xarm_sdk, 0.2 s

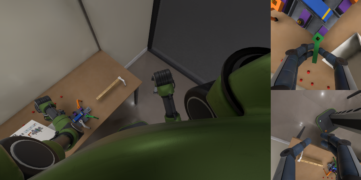R 316 -246 319, -13 2 -99, -88 45 12, 25, tips 0 -22 146, 12 21 147, -12 21 147. L 410 511 92, 6 -3 -100, -89 46 -7, 8, tips 0 13 145, 12 -11 146, -12 -12 146. Base. Camera 87 -17 1006, 36 -12 -93, -32 -95 0
right.set_servo_cartesian([316.3, -246.1, 318.8, 172.9, -2.3, -116.7])
right.set_gripper_position(169)
right.move_thumb(0.0, -21.6, 145.6)
right.move_index(11.5, 20.6, 147.1)
right.move_middle(-11.5, 20.7, 147.0)
left.set_servo_cartesian([409.7, 510.6, 91.8, -176.2, 0.0, -117.3])
left.set_gripper_position(51)
left.move_thumb(0.0, 13.1, 145.0)
left.move_index(11.5, -11.0, 146.5)
left.move_middle(-11.5, -12.1, 146.1)
base.move(0.0, 0.0, 0.0)

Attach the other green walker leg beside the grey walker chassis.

right.set_servo_cartesian([316.0, -246.3, 318.9, 172.9, -2.2, -116.7])
right.set_gripper_position(171)
right.move_thumb(0.0, -22.0, 145.1)
right.move_index(11.5, 20.5, 147.3)
right.move_middle(-11.5, 20.7, 147.2)
left.set_servo_cartesian([409.4, 510.5, 87.9, -176.1, 0.0, -117.2])
left.set_gripper_position(0)
left.move_thumb(0.0, 4.5, 142.3)
left.move_index(11.5, -3.6, 143.3)
left.move_middle(-11.5, -6.6, 143.9)
base.move(-0.1, -0.1, 0.0)
